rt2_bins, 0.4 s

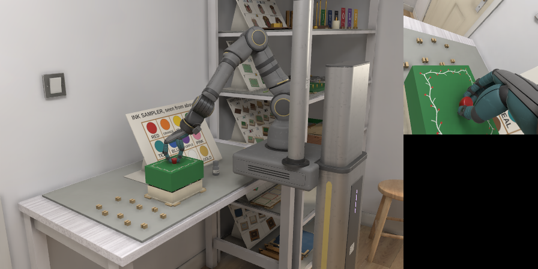R 312 347 139, 0 0 -100, 87 50 0, 14, tips 13 25 104, 17 51 105, 3 52 105. Base. Camera -578 1282 559, 61 -75 -25, -78 -63 -2

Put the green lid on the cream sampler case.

0 129 128 118 128 128 130 255 128 128 128 128 128 128 128 128 128 128 128 128
